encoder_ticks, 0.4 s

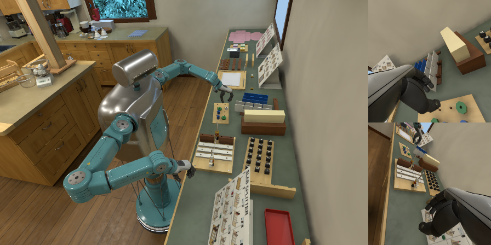R joints 68 96 -65 136 93 -50 -5, 346 -303 1075, 0 0 -100, 72 69 0, 33, tips 15 23 124, 22 71 125, 4 71 125. L joints 60 77 -61 113 48 -72 67, 480 427 1022, 0 -1 -100, -89 -45 0, 31, tips 15 -23 125, 21 -70 125, 4 -70 126. Torso joints 372. Base. Camera 559 -869 1893, -24 74 -63, 97 23 -9
2823,3140,1303,3590,3111,1482,1992,33,15,23,124,22,71,125,4,71,125,2732,2921,1352,3331,2593,1234,2812,31,15,-23,125,21,-70,125,4,-70,126,372,0,0,2048

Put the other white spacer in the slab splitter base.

2825,3140,1307,3590,3114,1478,1993,33,15,23,124,21,71,125,4,71,125,2717,2935,1278,3190,2562,1343,2847,31,15,-23,125,21,-69,125,4,-70,126,370,0,0,2048
